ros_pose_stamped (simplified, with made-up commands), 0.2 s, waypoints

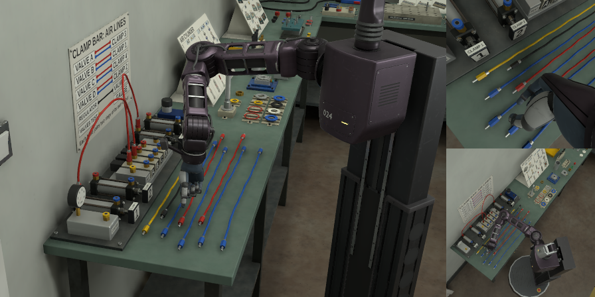R 456 -183 89, 40 51 -76, -36 -68 -64, 10, tips 12 23 104, 12 55 106, 6 37 62, -8 34 56, -18 33 50. Base. Camera 1131 990 924, -50 -74 -45, -84 55 3
pose: {position: {x: 0.4563, y: -0.1834, z: 0.0891}, orientation: {x: -0.905, y: 0.247, z: -0.136, w: 0.317}}
gripper: {position: 0.0100}
thumb: {thumb_x: 0.0123, thumb_y: 0.0234, thumb_z: 0.1042}
index: {index_x: 0.0124, index_y: 0.0553, index_z: 0.1056}
middle: {middle_x: 0.0056, middle_y: 0.0367, middle_z: 0.0622}
ring: {ring_x: -0.0081, ring_y: 0.0338, ring_z: 0.0558}
little: {little_x: -0.0179, little_y: 0.0328, little_z: 0.0499}
base: {forward: 0.0000, left: 0.0000, turn_left: 0.000}

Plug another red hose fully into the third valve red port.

pose: {position: {x: 0.4451, y: -0.1918, z: 0.0826}, orientation: {x: -0.853, y: 0.382, z: -0.104, w: 0.341}}
gripper: {position: 0.0102}
thumb: {thumb_x: 0.0125, thumb_y: 0.0226, thumb_z: 0.1044}
index: {index_x: 0.0122, index_y: 0.0553, index_z: 0.1056}
middle: {middle_x: 0.0055, middle_y: 0.0368, middle_z: 0.0623}
ring: {ring_x: -0.0081, ring_y: 0.0338, ring_z: 0.0559}
little: {little_x: -0.0173, little_y: 0.0329, little_z: 0.0499}
base: {forward: 0.0000, left: 0.0000, turn_left: -0.001}
